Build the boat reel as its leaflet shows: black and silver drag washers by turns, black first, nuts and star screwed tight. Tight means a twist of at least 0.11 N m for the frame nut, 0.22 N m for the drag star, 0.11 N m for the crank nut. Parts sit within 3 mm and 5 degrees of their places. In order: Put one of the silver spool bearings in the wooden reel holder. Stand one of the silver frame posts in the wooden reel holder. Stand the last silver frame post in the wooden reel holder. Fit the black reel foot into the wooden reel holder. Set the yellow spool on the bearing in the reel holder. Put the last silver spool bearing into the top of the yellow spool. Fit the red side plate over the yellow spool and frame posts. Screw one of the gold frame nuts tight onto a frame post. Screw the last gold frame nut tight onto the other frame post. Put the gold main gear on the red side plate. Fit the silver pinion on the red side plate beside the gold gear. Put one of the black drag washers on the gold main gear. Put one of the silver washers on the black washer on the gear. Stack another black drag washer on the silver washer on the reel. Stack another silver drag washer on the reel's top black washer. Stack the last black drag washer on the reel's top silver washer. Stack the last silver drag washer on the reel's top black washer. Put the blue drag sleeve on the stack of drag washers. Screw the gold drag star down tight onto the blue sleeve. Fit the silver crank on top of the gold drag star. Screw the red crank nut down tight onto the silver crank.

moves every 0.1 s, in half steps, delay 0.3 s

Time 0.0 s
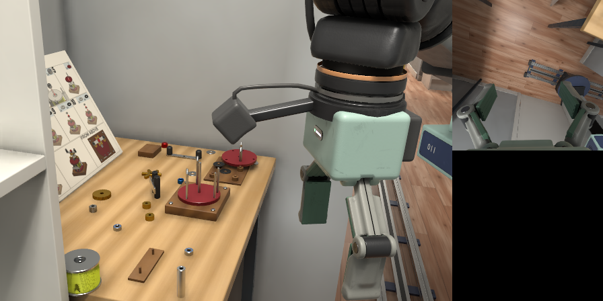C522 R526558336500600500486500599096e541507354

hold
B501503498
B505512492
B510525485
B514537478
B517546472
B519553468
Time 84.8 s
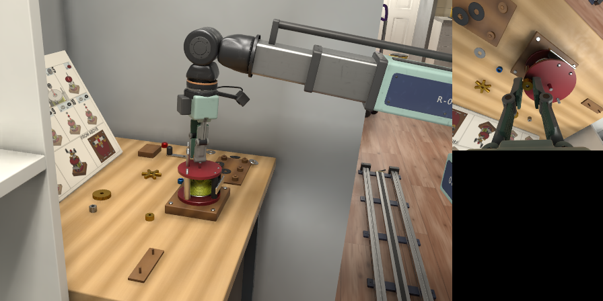C522 R490595480496600499530500404017e516541477

R500500500
R500500500500492500500
R500498502500452500500
R500496502500406500500
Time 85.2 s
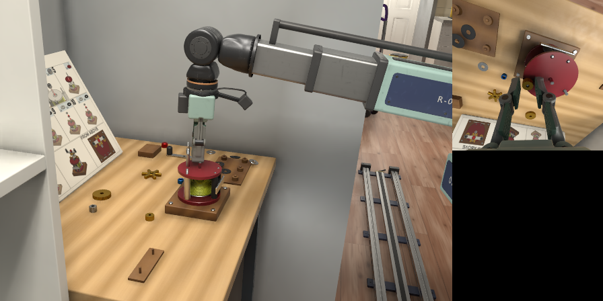C522 R490594481496600500509500400024e517540476

R500496502500374500500
R500498500500362500500
R500500500500358500500
R500500500500356500500
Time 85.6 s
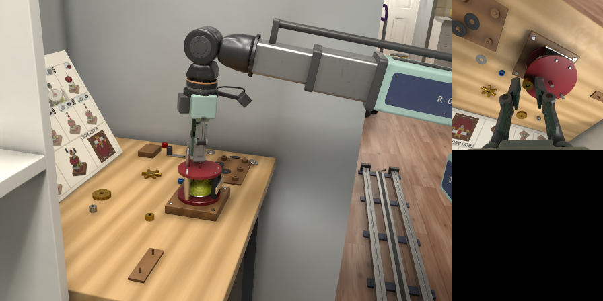C522 R490594481496600499533500406024e516540477

R500500500500358500500
R500500500500358500500
R500500500500358500500
R498500500500358500500
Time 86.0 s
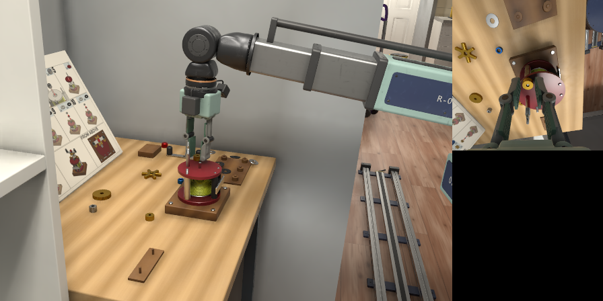C522 R490594481498600496593500463024e515540478

R498500500500358500500
R500500500500358500500
R500500500500358500500
R500500500500358500500
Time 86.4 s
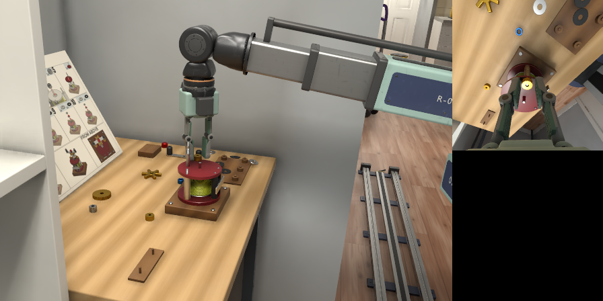C522 R490594481502600496588500547024e514540478

R498500500500356500500
R498500498500356500500
R500500498502358500500
R500502498502358500500
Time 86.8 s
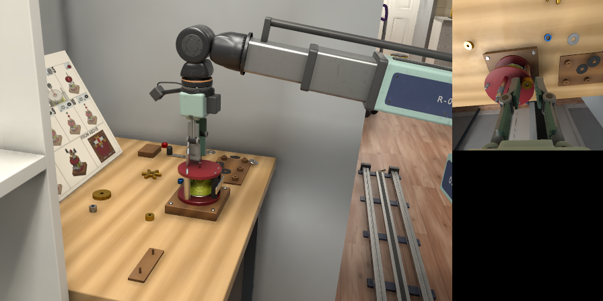C522 R490594481504600499521501598024e512540477

R500500500502358500500
R500500500500358500500
R500500500500358500500
R502500498500358500500
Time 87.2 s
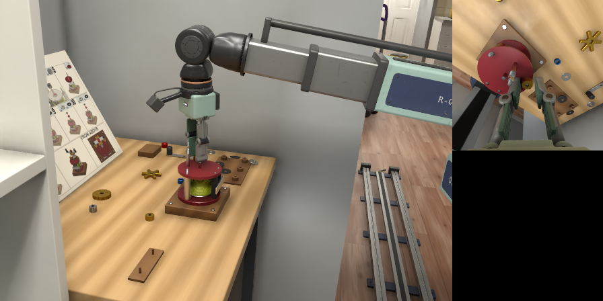C522 R490594481503600503438500579024e513540475

R502500498500358500500
R502500500500358500500
R502500500500358500500
R500500500500366500487
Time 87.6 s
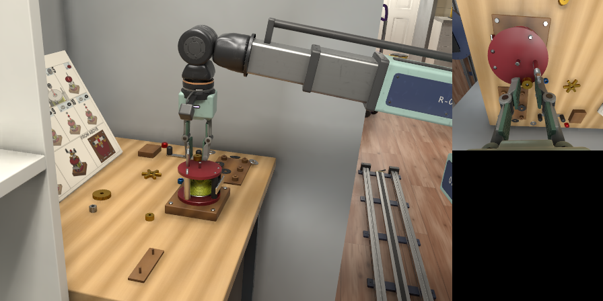C522 R490594481500600504400500504024e514540475

R500500500500406500500
R500500500500452500500
hold
R500500500500504500500
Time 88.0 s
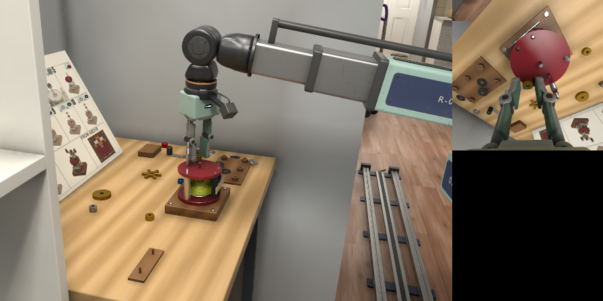C522 R490594481497600503432500427024e516540475

R500500500500548500493
R500500502500594500504
R500500502500628500500
R500500502500638500500
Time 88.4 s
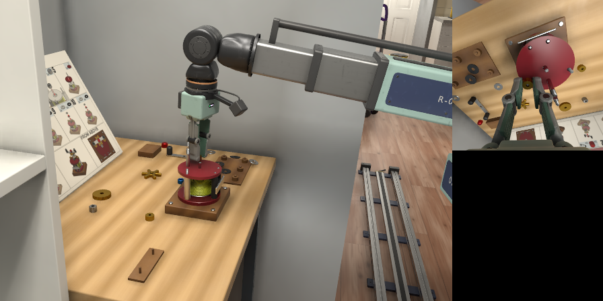C522 R490594481497600502448500414017e516540475

R500500502500642500500
R500500502500642500500
R500500502500642498500
R500500502500642498500
